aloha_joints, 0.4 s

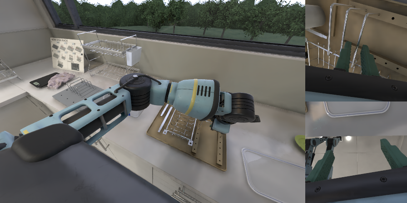R joints 125 79 -74 123 108 -111 36, 354 -381 1107, 0 0 -100, 20 -98 0, 90. L joints 110 -4 -92 76 63 -83 -9, 555 -96 944, 42 0 -91, -91 1 -42, 20. Torso joints 435. Base. Head 26 43. Camera 173 37 1351, 65 33 -68, 45 -90 0
[1.921, -0.063, -1.607, 1.330, 1.093, -1.453, -0.150, 0.18, 2.184, 1.379, -1.294, 2.152, 1.884, -1.940, 0.635, 0.81, 0.435, 0.000, 0.000, 0.000, 0.462, 0.752]

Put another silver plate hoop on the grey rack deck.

[1.917, -0.061, -1.609, 1.328, 1.090, -1.446, -0.162, 0.00, 2.184, 1.379, -1.294, 2.152, 1.884, -1.940, 0.634, 0.81, 0.435, 0.000, 0.000, 0.000, 0.463, 0.752]
